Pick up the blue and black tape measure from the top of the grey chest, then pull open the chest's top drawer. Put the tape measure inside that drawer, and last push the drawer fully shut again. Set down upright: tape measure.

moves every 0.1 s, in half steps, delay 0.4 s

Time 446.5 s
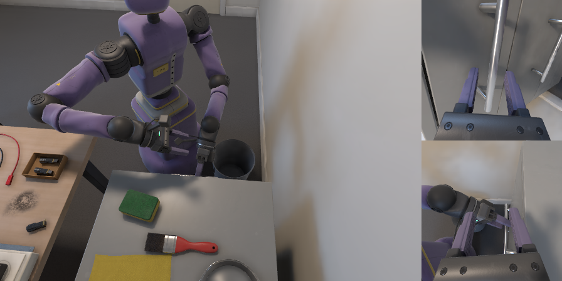C558 R478651339586551505506500400046e384625354 L484694334476557421506582557035e504671427

L503490515e501502506
hold
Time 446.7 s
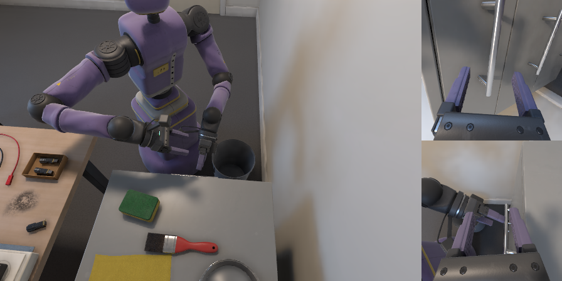C558 R478651339586551505506500400046e384625354 L486687342476557421506582557066e510672435

hold
L500498502
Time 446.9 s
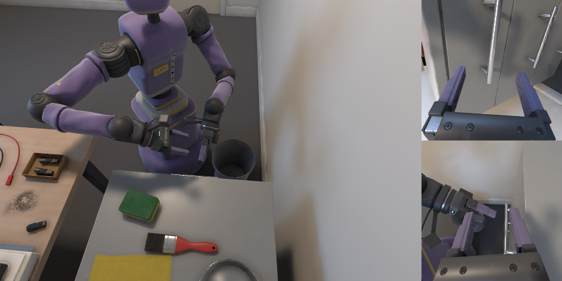C558 R478651339586551505506500400046e384625354 L487685346476557421506582557068e511672437

hold
hold
